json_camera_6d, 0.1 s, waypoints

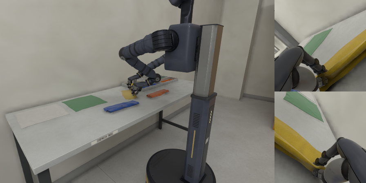R -66 -34 1435, -26 95 19, -91 -17 -38, 0, tips 15 36 125, 23 48 125, 8 50 126, -10 43 56, -22 42 51. L -24 21 1248, -41 88 23, 91 38 17, 0, tips 14 -36 125, 24 -51 126, 9 -51 127, -10 -43 56, -22 -41 51. Base. Camera 1211, 0 -96 -29
{"right": {"position": [-0.066, -0.034, 1.435], "rotation": [0.330, 0.273, -0.904, -0.908, -0.169, -0.383], "gripper": 0.000, "thumb": [0.015, 0.036, 0.125], "index": [0.023, 0.048, 0.125], "middle": [0.008, 0.050, 0.126], "ring": [-0.010, 0.043, 0.056], "little": [-0.022, 0.042, 0.051]}, "left": {"position": [-0.024, 0.021, 1.248], "rotation": [-0.059, -0.278, 0.959, 0.908, 0.384, 0.167], "gripper": 0.000, "thumb": [0.014, -0.036, 0.125], "index": [0.024, -0.051, 0.126], "middle": [0.009, -0.051, 0.127], "ring": [-0.010, -0.043, 0.056], "little": [-0.022, -0.041, 0.051]}, "base": [0.000, 0.000, 0.000]}

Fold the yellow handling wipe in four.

{"right": {"position": [-0.063, -0.035, 1.435], "rotation": [0.330, 0.270, -0.904, -0.916, -0.141, -0.376], "gripper": 0.000, "thumb": [0.015, 0.034, 0.123], "index": [0.024, 0.059, 0.126], "middle": [0.008, 0.060, 0.125], "ring": [-0.010, 0.042, 0.061], "little": [-0.022, 0.041, 0.053]}, "left": {"position": [-0.019, 0.020, 1.248], "rotation": [-0.059, -0.288, 0.956, 0.923, 0.348, 0.162], "gripper": 0.000, "thumb": [0.015, -0.036, 0.123], "index": [0.025, -0.061, 0.126], "middle": [0.007, -0.061, 0.126], "ring": [-0.010, -0.043, 0.059], "little": [-0.021, -0.040, 0.055]}, "base": [0.000, 0.000, 0.000]}
